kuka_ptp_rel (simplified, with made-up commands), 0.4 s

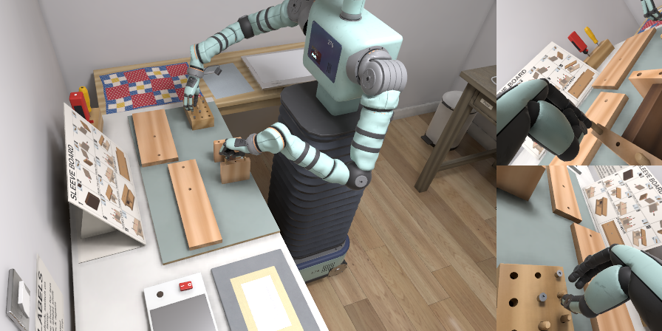R joints 27 55 -34 102 82 -65 9, 462 -238 955, 0 0 -100, 72 69 0, 17, tips 13 24 104, 20 54 106, 6 55 105. L joints 9 21 -16 120 49 -74 23, 440 116 994, 24 -24 -94, -83 45 -33, 0, tips 17 -37 68, 15 -39 104, 5 -37 63. Torso joints 368. Base. Camera 746 980 1867, -29 -65 -70, -93 36 5

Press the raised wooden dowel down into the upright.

R: PTP_REL {A1 0.13, A2 -0.15, A3 -0.09, A4 -0.23, A5 0.00, A6 -0.04, A7 -0.04}
R: GRIP(17.7)
L: PTP_REL {A1 -0.51, A2 -0.05, A3 -0.39, A4 -1.72, A5 -0.74, A6 2.48, A7 -1.74}
L: SET_index({index_x 0.6, index_y -1.0, index_z 0.4})
